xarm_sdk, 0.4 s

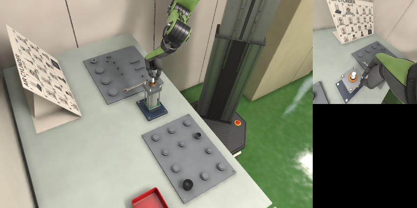R 397 -345 160, 30 15 -94, -31 -92 -24, 0, tips 15 37 124, 16 57 125, 7 45 68, -10 42 60. Base. Camera 1123 -170 881, -62 -14 -77, -26 97 3
arm.set_servo_cartesian([397.0, -344.8, 160.2, -165.6, -13.1, -21.7])
arm.set_gripper_position(0)
arm.move_thumb(15.1, 37.4, 124.0)
arm.move_index(16.1, 57.2, 125.3)
arm.move_middle(6.7, 44.6, 67.8)
arm.move_ring(-9.9, 42.0, 59.8)
base.move(0.0, 0.0, 0.0)

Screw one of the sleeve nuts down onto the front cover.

arm.set_servo_cartesian([398.3, -344.8, 158.1, -165.6, -13.1, -21.6])
arm.set_gripper_position(84)
arm.move_thumb(15.1, 29.6, 124.0)
arm.move_index(15.0, 63.5, 125.4)
arm.move_middle(6.3, 43.5, 73.1)
arm.move_ring(-9.9, 40.8, 64.6)
base.move(0.1, 0.0, 0.0)
